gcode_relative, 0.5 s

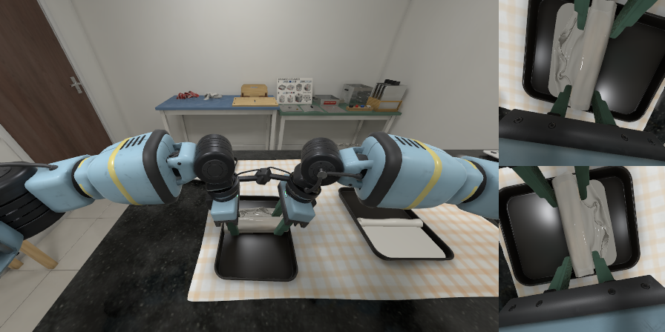R 482 -74 31, 6 28 -96, 100 1 6, 38. L 482 38 32, 7 -12 -99, -100 0 -7, 38. Base. Head 0 35. Camera 212 0 400, 82 0 -57, 0 -100 0

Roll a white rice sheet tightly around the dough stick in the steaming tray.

T1 G91 G1 X-5.2 Y-0.2 Z4.4 A0.0 B-13.9 C-0.2 S36.2
T2 G91 G1 X-7.1 Y-0.7 Z4.8 A0.0 B-13.9 C0.2 S36.8
